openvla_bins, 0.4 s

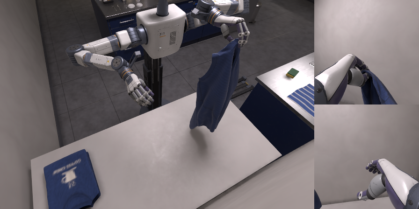R -28 -35 768, 73 65 24, -3 37 -93, 78, tips 15 1 124, 21 93 125, 4 93 125, -13 93 122, -27 95 107. L 313 -233 666, 31 94 13, -60 8 79, 0, tips 14 -49 120, 19 -59 126, 4 -59 125, -12 -52 122, -28 -55 109. Base. Camera 1183, 0 -59 -81

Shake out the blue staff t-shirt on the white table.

128 128 128 128 128 128 207 128 128 128 128 128 128 128 128 128 128 128 128 128 128 128 130 128 127 128 117 120 0 128 128 128 128 128 128 128 128 128 128 128 128 128 128 128 128 128 128
